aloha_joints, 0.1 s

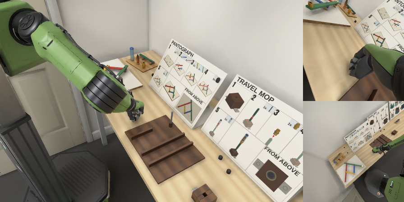R joints -55 78 122 -26 70, 296 -346 25, -1 0 -100, 98 17 0, 6, tips 15 34 124, 24 54 125, 6 56 125, -10 41 59. Torso joints 717. Base. Camera -254 -869 755, 61 47 -64, 61 -80 0
[-0.960, 1.359, 2.131, -0.451, 1.220, 0.07, 0.015, 0.034, 0.124, 0.024, 0.054, 0.125, 0.006, 0.056, 0.125, -0.010, 0.041, 0.059, 0.717, 0.000, 0.000, 0.000]

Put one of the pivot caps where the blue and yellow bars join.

[-0.963, 1.378, 2.137, -0.460, 1.237, 0.00, 0.016, 0.054, 0.117, 0.022, 0.046, 0.122, 0.005, 0.047, 0.121, -0.010, 0.042, 0.057, 0.746, 0.000, 0.000, 0.000]
